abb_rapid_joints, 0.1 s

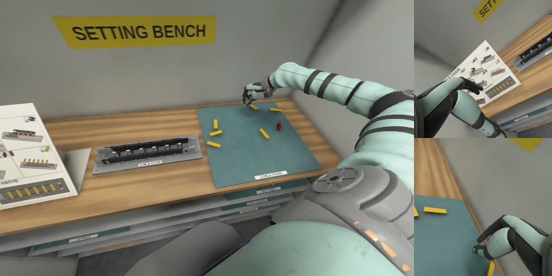R joints 28 88 -33 88 112 -47 4, 499 -480 101, 2 9 -100, 98 20 3, 1, tips 13 29 105, 14 49 106, 5 37 62. L joints -19 90 50 142 114 -97 78, 323 339 265, -1 0 -100, -100 -1 1, 81, tips 13 10 103, 18 -89 104, 3 -90 105. Torso joints 278. Base. Head -29 47. Camera 107 -39 540, 53 -33 -78, -48 -87 4
T_ROB_R: MoveAbsJ [28.4,88.5,-33.4,88.4,112.4,-46.9,4.0], vmax, fine, tool0;
T_ROB_R: g_MoveTo 1.4;
T_ROB_R: Set_thumb [12.8,29.2,104.7];
T_ROB_R: Set_index [13.7,49.4,106.0];
T_ROB_R: Set_middle [5.5,37.0,62.4];
T_ROB_L: MoveAbsJ [-18.8,90.0,49.9,141.7,114.2,-97.1,78.2], vmax, fine, tool0;
T_ROB_L: g_MoveTo 80.6;
T_ROB_L: Set_thumb [12.7,10.3,103.3];
T_ROB_L: Set_index [17.8,-89.0,104.3];
T_ROB_L: Set_middle [3.5,-89.5,105.2];
Set_torso [278.4];
Set_base [0.0,0.0,0.0];
Set_head [-29.0,47.1];

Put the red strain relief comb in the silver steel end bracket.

T_ROB_R: MoveAbsJ [15.1,91.8,-23.1,82.8,136.2,-54.7,-27.5], vmax, fine, tool0;
T_ROB_R: g_MoveTo 1.2;
T_ROB_R: Set_thumb [12.7,29.3,104.6];
T_ROB_R: Set_index [14.4,49.2,106.1];
T_ROB_R: Set_middle [5.5,37.0,62.6];
T_ROB_L: MoveAbsJ [-18.8,90.1,49.8,141.7,114.1,-97.1,78.2], vmax, fine, tool0;
